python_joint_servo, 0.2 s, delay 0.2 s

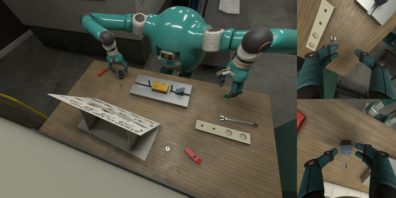R joints 107 86 -61 131 106 -93 -55, 386 -226 46, 0 0 -100, -59 81 0, 44, tips 0 -31 145, 12 30 146, -12 30 146. L joints 130 114 -72 123 -60 107 -95, 342 372 161, 0 0 -100, -74 -67 -1, 42, tips 0 30 145, 12 -29 147, -12 -29 147. Torso joints 377. Base. Camera 793 299 660, -42 -34 -84, -51 86 -9
right.servo_j([1.862, 1.509, -1.071, 2.292, 1.853, -1.614, -0.957])
right.gripper.move(0.044)
right.move_thumb(0.000, -0.031, 0.145)
right.move_index(0.012, 0.030, 0.146)
right.move_middle(-0.012, 0.030, 0.146)
left.servo_j([2.266, 1.997, -1.258, 2.155, -1.055, 1.866, -1.659])
left.gripper.move(0.042)
left.move_thumb(0.000, 0.030, 0.145)
left.move_index(0.012, -0.029, 0.147)
left.move_middle(-0.012, -0.029, 0.147)
torso.move(0.377)
base.move(0.000, 0.000, 0.000)

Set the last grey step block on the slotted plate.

right.servo_j([1.827, 1.509, -1.086, 2.310, 1.812, -1.584, -0.938])
